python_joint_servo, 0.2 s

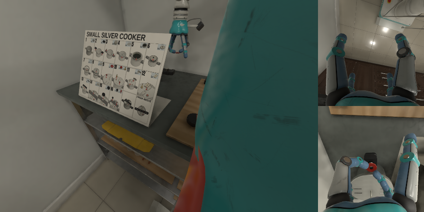R joints 67 109 -90 97 106 -66 -48, 327 -612 174, 0 0 -100, 68 73 0, 17, tips 0 -16 111, 88 0 115, 0 15 111, -85 0 117. L joints 62 82 -69 139 -96 79 -48, 300 297 157, 0 0 -100, -50 -87 0, 126, tips 0 73 123, 73 0 123, 0 -73 123, -73 0 123. Torso joints 503. Base. Head -60 38. Camera 119 -75 289, 39 -68 -61, -87 -50 0
right.servo_j([1.174, 1.895, -1.566, 1.701, 1.852, -1.159, -0.829])
right.gripper.move(0.017)
right.move_thumb(0.000, -0.016, 0.111)
right.move_index(0.088, 0.000, 0.115)
right.move_middle(0.000, 0.015, 0.111)
right.move_ring(-0.085, 0.000, 0.117)
left.servo_j([1.091, 1.428, -1.210, 2.433, -1.679, 1.384, -0.836])
left.gripper.move(0.126)
left.move_thumb(0.000, 0.073, 0.123)
left.move_index(0.073, 0.000, 0.123)
left.move_middle(0.000, -0.073, 0.123)
left.move_ring(-0.073, 0.000, 0.123)
torso.move(0.503)
base.move(0.000, 0.000, 0.000)
head.move(-1.046, 0.662)

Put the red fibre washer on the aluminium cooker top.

right.servo_j([1.174, 1.897, -1.566, 1.703, 1.852, -1.158, -0.830])
right.gripper.move(0.003)
right.move_thumb(0.000, -0.014, 0.110)
right.move_index(0.087, 0.000, 0.116)
right.move_middle(0.000, 0.011, 0.109)
left.servo_j([1.091, 1.429, -1.210, 2.436, -1.680, 1.384, -0.835])
base.move(0.015, 0.000, 0.000)
head.move(-1.044, 0.663)
